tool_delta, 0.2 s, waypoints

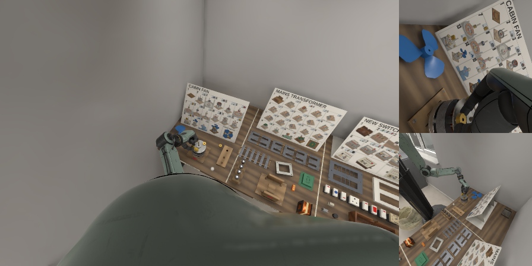R -43 893 478, 42 90 -15, 32 1 95, 6, tips 20 37 149, 21 72 150, 8 53 82, -13 49 73. Base. Head -17 57. Camera 1001, 0 84 54, 100 0 0

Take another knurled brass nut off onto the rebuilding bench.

R500499500487500473494t501510497i502490497m500500498r500501498 B500500500
